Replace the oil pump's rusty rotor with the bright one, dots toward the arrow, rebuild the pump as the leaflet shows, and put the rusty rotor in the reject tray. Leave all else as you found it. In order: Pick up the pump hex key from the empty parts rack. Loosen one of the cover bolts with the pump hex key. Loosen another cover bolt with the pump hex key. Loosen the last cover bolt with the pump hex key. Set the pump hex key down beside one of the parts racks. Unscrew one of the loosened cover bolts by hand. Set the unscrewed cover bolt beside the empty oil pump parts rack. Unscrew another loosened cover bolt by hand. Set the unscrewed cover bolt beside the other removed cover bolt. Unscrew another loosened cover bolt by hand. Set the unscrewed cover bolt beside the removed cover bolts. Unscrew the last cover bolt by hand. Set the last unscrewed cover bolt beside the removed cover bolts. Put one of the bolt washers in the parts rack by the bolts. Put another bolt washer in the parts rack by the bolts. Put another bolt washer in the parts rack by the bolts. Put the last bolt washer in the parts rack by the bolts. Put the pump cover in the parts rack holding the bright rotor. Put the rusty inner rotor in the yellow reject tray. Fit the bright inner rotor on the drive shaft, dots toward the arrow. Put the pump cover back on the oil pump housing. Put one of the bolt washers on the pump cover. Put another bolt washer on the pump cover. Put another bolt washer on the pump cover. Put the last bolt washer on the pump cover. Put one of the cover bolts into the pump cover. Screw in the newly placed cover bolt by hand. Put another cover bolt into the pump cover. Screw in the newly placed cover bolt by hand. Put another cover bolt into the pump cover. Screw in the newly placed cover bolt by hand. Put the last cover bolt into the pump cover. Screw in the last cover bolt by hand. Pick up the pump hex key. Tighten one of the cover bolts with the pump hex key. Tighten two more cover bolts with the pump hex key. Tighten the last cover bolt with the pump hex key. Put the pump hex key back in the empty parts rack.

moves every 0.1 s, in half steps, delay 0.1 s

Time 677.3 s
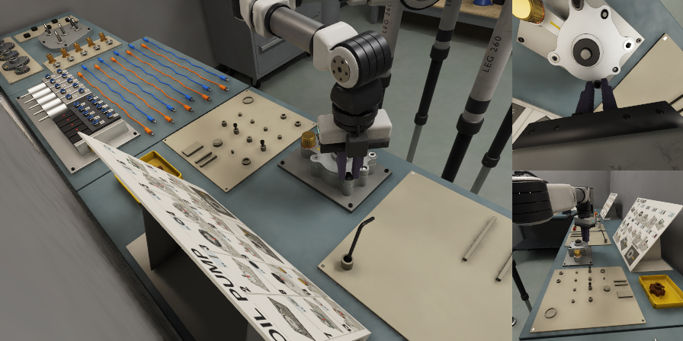C545 R530619361500600499600500500015e490560442

hold
R500500500500500500495
R498502500500500500497
hold
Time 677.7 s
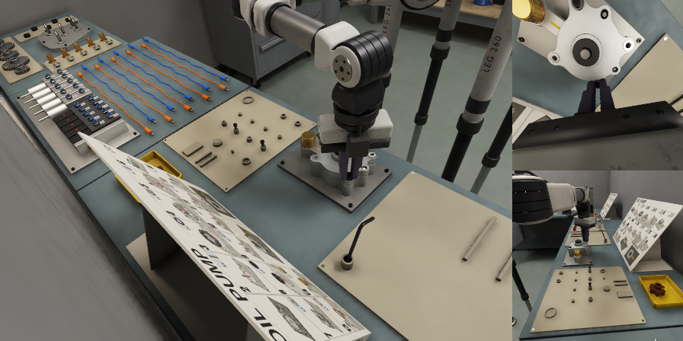C545 R530619360500600499600500500010e490560442

hold
R498500500500500500497
R498500500500500500497
R498500500500504500500
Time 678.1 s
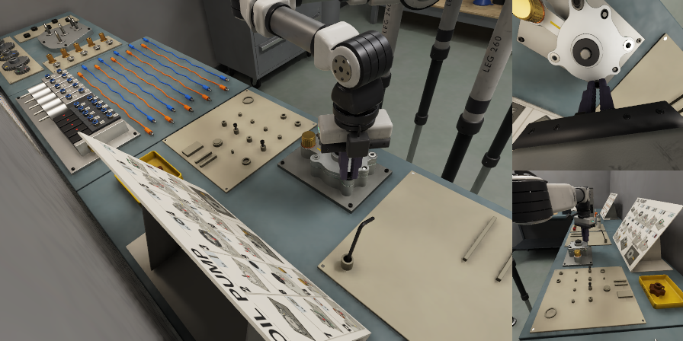C545 R530619360500600499600500501009e490560442

R498500500500526500500
R498500500500552500500
R498500500500578500500
R498500500500596500500
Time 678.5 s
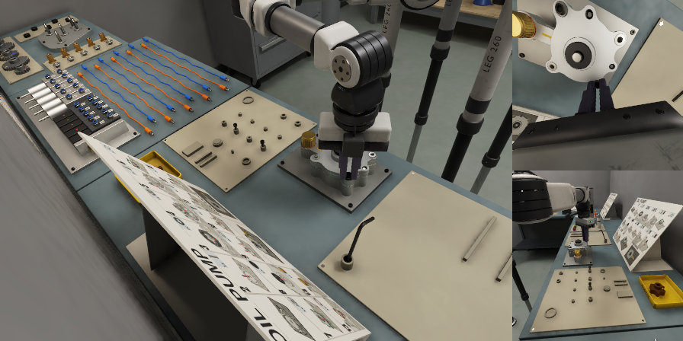C545 R530619360500600499597500474009e490559442

R498500500500606500500
R498500500500608500500
R498500500500608500500
R500500500500608500500
